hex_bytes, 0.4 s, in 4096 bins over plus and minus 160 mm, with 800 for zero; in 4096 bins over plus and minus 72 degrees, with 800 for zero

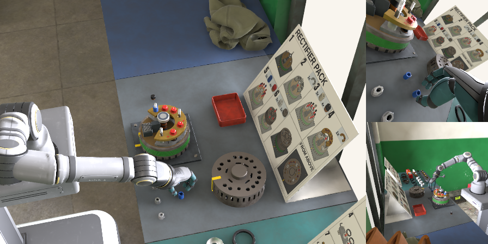R -32 1238 809, 0 100 0, 85 0 52, 24, tips 13 21 105, 20 58 105, 6 58 105. Base. Camera 1279, -2 76 65, 100 2 0

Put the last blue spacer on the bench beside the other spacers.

8728385DB7FE80086BB3F800800800800800800800800800800800800
